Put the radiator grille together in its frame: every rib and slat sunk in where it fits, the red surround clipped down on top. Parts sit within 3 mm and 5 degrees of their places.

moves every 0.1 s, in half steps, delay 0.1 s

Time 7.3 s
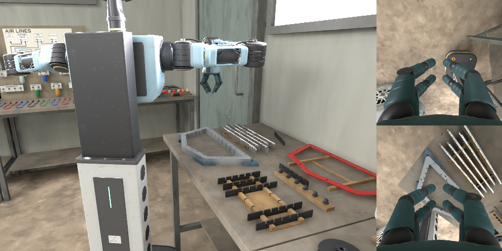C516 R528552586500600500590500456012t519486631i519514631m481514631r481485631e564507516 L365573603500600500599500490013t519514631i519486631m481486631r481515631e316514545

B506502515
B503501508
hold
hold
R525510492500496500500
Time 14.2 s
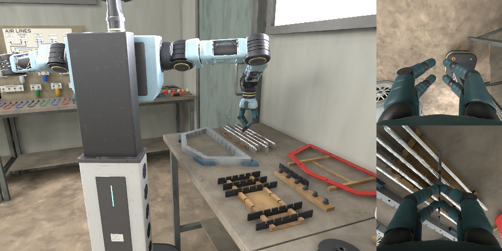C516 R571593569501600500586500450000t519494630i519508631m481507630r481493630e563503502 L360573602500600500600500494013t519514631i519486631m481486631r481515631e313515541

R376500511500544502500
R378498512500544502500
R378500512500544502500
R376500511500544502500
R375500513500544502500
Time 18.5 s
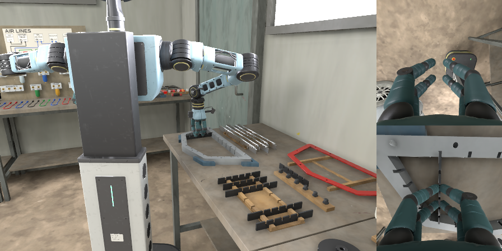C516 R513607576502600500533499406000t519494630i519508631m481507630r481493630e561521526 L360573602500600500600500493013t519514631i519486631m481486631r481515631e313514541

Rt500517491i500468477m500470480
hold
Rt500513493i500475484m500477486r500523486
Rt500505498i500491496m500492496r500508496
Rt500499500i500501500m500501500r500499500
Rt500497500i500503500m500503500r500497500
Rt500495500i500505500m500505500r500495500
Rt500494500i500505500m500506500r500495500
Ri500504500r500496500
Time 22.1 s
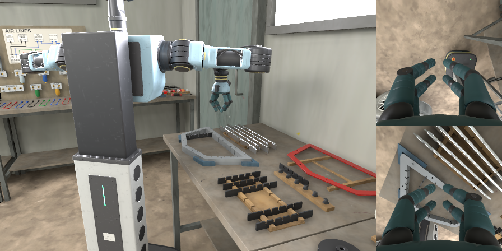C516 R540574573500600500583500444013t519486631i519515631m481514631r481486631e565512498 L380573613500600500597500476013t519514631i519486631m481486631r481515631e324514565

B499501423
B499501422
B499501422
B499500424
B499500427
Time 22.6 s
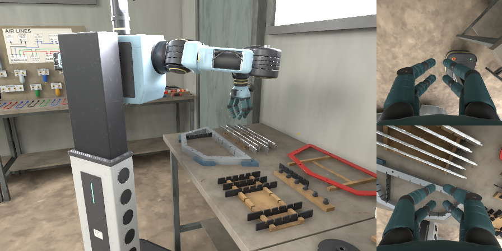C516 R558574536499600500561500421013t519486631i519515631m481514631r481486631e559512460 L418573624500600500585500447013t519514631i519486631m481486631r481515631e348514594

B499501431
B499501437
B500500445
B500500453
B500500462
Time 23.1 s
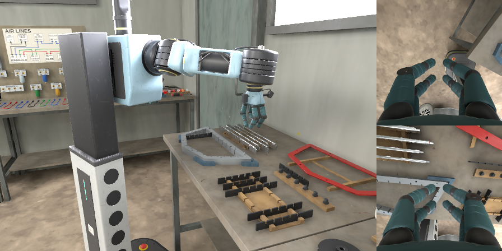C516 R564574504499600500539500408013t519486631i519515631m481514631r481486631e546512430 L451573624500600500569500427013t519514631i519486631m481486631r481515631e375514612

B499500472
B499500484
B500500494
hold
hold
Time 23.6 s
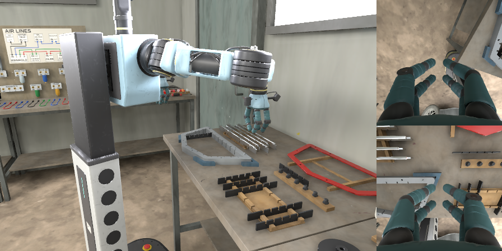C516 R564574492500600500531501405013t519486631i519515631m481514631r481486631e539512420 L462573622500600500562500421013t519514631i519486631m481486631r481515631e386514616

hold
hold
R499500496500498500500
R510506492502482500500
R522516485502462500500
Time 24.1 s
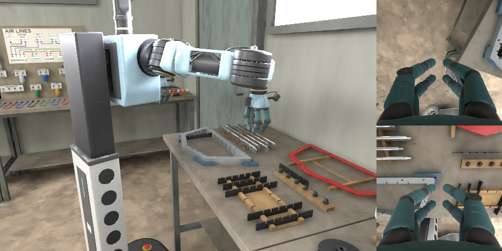C516 R564574492499600500531500405013t519486631i519515631m481514631r481486631e539512420 L462573622500600500562500421013t519514631i519486631m481486631r481515631e385514616

R538526478504440501500
R548534470505422503500
R555538466505412503500
R556538464505408503500
R556538464505406503500
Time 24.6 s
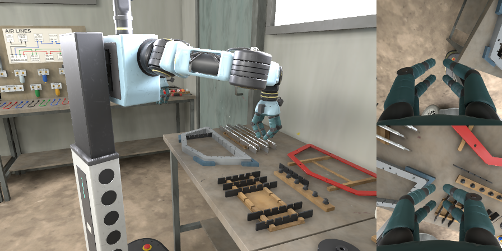C516 R572579488497600502566504425013t519486631i519515631m481514631r481486631e539513419 L462573622500600500562500421013t519514631i519486631m481486631r481515631e385514616

R558538465505406505500
R557540467503406505500
R557540467501408504500
R551544469501416504500
R543548473499426504500
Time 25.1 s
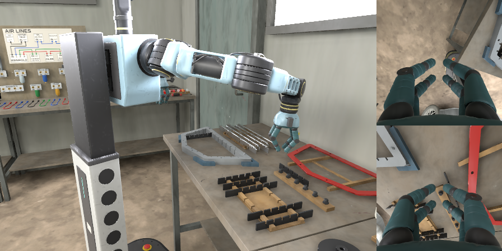C516 R587590479490599501599510496013t519486631i519515631m481514631r481486631e542517424 L462573622500600500562500421013t519514631i519486631m481486631r481515631e385514616

R527548482500450502500
R513542491498474500500
R502528499
R498512500
hold
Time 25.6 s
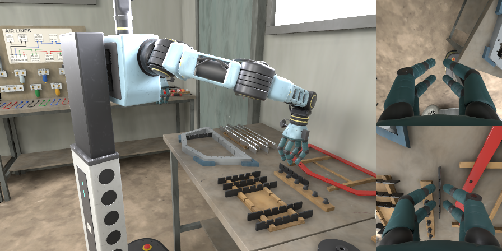C516 R593600475488599496594513531013t519486631i519515631m481514631r481486631e544522430 L462573622500600500562500421013t519514631i519486631m481486631r481515631e385514616

hold
R498498500
R499500498
R501514488499500506500
R504530476497502512500
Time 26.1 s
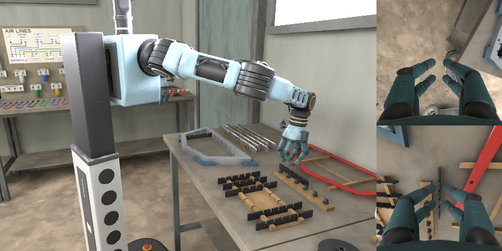C516 R593600475488599496594513531013t519486631i519515631m481514631r481486631e544522430 L462573622500600500562500421013t519514631i519486631m481486631r481515631e385514616

R503540478497502512500
R503540488
R499528496
hold
hold
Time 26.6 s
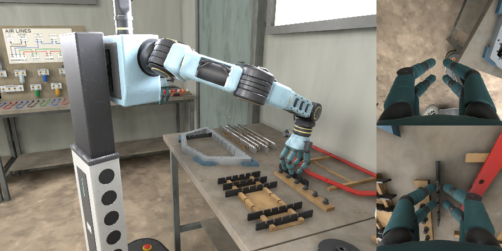C516 R594608472482598495593519530013t519486631i519515631m481514631r481486631e545525434 L462573622500600500562500421013t519514631i519486631m481486631r481515631e385514616

hold
hold
Rt500506500i500495500m500495500r500504500
hold
Rt500506500i500495500r500504500
Rt500506500i500495500m500495500r500504500
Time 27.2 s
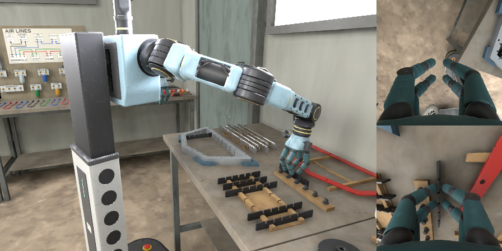C516 R593608472482598495593519530005t519490632i519512631m481511631r481488631e545526434 L462573622500600500562500421013t519514631i519486631m481486631r481515631e385514616

R498494500i500494499m500495500r500504500
R498474500t500501499i500499499m500498500r500504500
R498448500500502500500t500506497i500493497m500494498r500505498
R488428505500508500500t500514493i500480490m500482491r500517491
R475424517500518498500t500521488i500470482m500472482r500527483e494466472
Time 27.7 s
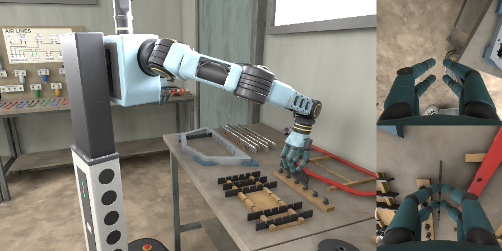C516 R594604472482598495594518530001t519493632i519510632m481509632r481491631e545524433 L462573622500600500562500421013t519514631i519486631m481486631r481515631e385514616

R446444538501540496500t500523487i500467478m500469479r500530480e490470467
R419468556501560494500t500522487i500467478r500529481
R401488569499574494500
R393496575500578492500
R391500577500580492500
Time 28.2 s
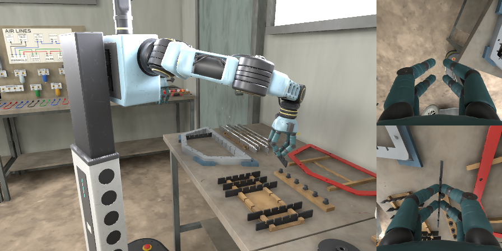C516 R581593481486599500599514497000t519495631i519509631m481507631r481493630e542518425 L462573622500600500562500421013t519514631i519486631m481486631r481515631e385514616

R391500577500582492500
R391500579498582493500
R391500579498582493500
R393498579495580495500
R395500576495580495500e524532561
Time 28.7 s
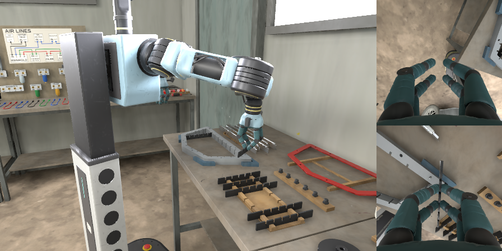C516 R557594499496600504579506438000t519495631i519509631m481507631r481493630e542520425 L462573622500600500562500421013t519514631i519486631m481486631r481515631e386514616

R403506571495574497500
R416514560495564497500
R443524540496542499500
R469532519498524500500
R488526505
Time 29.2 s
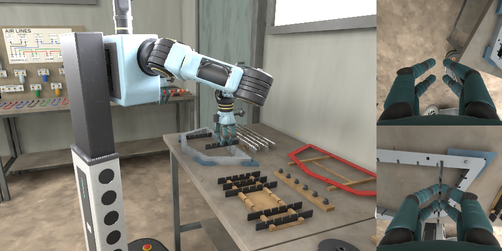C516 R537596514500600500537500407000t519495631i519509631m481507631r481493630e546528439 L462573622500600500562500421013t519514631i519486631m481486631r481515631e386514616

hold
hold
hold
R500502500499496496500
R500506502496492491500
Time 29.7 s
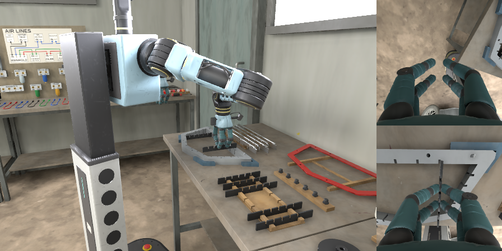C516 R535599515500600500533500406000t519495631i519509631m481507631r481493630e546530441 L462573622500600500562500421013t519514631i519486631m481486631r481515631e385514616

R500512502496492491500
R498514500t500521488m500470479
R497510497
R495506497
R497508497499500504500
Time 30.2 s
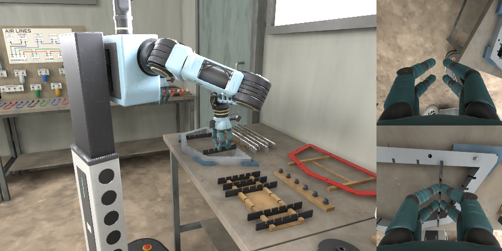C516 R535602515505600498536496407000t519495631i519509631m481507631r481493630e546531443 L462573622500600500562500421013t519514631i519486631m481486631r481515631e385514616

R499510498498500508500
R500508498498500508500
hold
hold
hold
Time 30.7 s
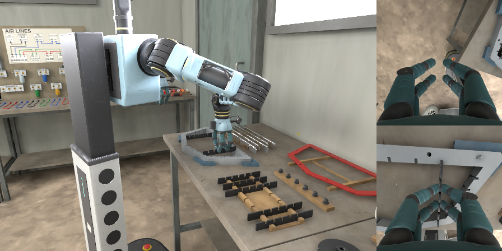C516 R535603515501600497537497407000t519495631i519509631m481507631r481493630e546532443 L462573622500600500562500421013t519514631i519486631m481486631r481515631e385514616

hold
hold
R499500498
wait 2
R499508498
R499516498
R499522498
R500520498
R499514498t500520489
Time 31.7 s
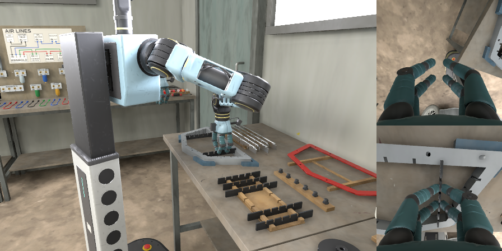C516 R535605515501600497537497407000t519495631i519509631m481507631r481493630e545533443 L462573622500600500562500421013t519514631i519486631m481486631r481515631e385514616

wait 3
Rt500510495i500482491m500483491r500516492
Rt499500500i500501500m500501500r500501500
Rt500498500i500502500m500502500r500498500
Rt500496500i500504500m500504500r500496500
Rt500492500i500506500m500506500r500493500
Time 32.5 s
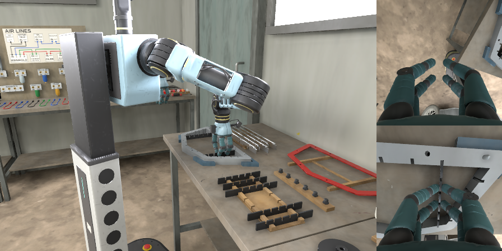C516 R535608515501600497536497407002t519493631i519511632m481509631r481491631e545533444 L462573622500600500562500421013t519514631i519486631m481486631r481515631e385514616

R500500498t500492500i500505499m500506500r500492500
Rt500495500i500502499m500503500r500497500
Ri500499500m500501500
R498486500i500499500
R499464498
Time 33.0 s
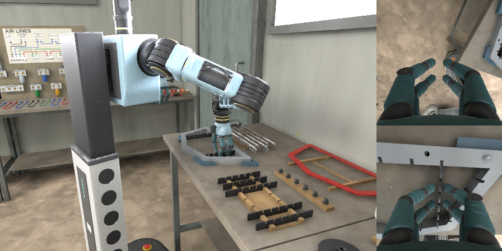C516 R535608515501600497537497407014t519485631i519515631m481514631r481485631e545533444 L462573622500600500562500421013t519514631i519486631m481486631r481515631e385514616

R500442492500510500500
R502430482500528500500
R501438469500552500500
R503462455500572500500
R503482445500586502500
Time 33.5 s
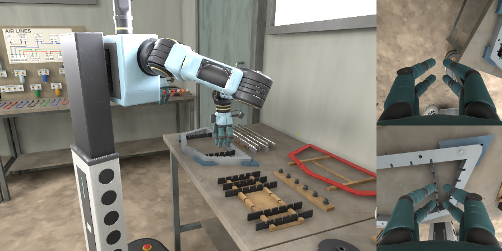C516 R536596513501600497522497402014t519485631i519515631m481514631r481485631e546529439 L462573622500600500562500421013t519514631i519486631m481486631r481515631e385514616

R504494441500594502500
R504498441500596500500
R503500443500596500500
R503500443500596500500
R501500443500594500500
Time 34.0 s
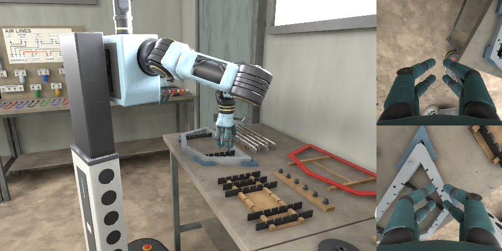C516 R537594500499600498451498413014t519485631i519515631m481514631r481485631e541524426 L462573622500600500562500421013t519514631i519486631m481486631r481515631e386514616

R502500441500594500500
R504500441500596500500
R503500443500596500500
R503500443500596500500
R501500443500594500500
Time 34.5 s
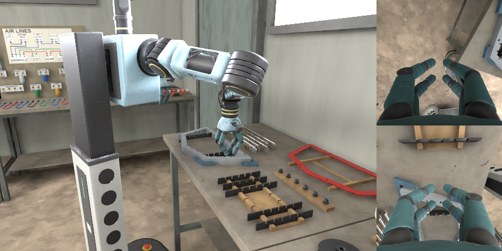C516 R538594487498600500404499470014t519485631i519515631m481514631r481485631e535515415 L462573622500600500562500421013t519514631i519486631m481486631r481515631e386514616

R503498443500594500500
R501498443498596500500
R503500443498596500500e466464471
R501500443498596500500
R503500443500594500500
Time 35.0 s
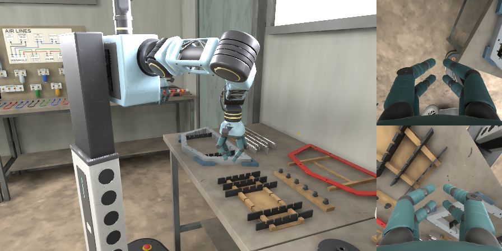C516 R539594473500600501414499551014t519485631i519515631m481514631r481485631e527505407 L462573622500600500562500421013t519514631i519486631m481486631r481515631e386514616

R501502445500592500500
R502506447498586500500
R502516459498568500500
R500528473500544500500
R499528485500522500500
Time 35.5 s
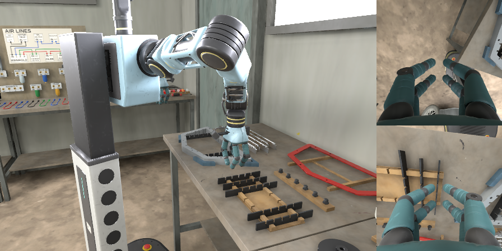C516 R539596462500600500463500593014t519485631i519515631m481514631r481485631e519497402 L462573622500600500562500421013t519514631i519486631m481486631r481515631e386515616

R499518494
hold
hold
hold
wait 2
R511516505
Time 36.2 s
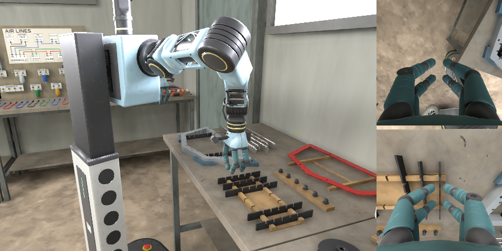C516 R539599461500600500469500595014t519485631i519515631m481514631r481485631e520498403 L462573622500600500562500421013t519514631i519486631m481486631r481515631e386515616

R520532509
R521542507
R512540503
R504526501
hold
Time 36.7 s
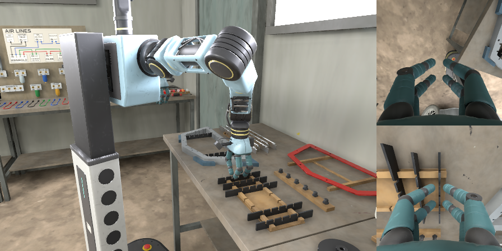C516 R543606462500600500469500595014t519485631i519515631m481514631r481485631e525503405 L462573622500600500562500421013t519514631i519486631m481486631r481515631e386515616

hold
hold
R498500500
Rt500505500i500495500m500495500r500504501
hold
Rt500505500i500495500m500495500r500504500
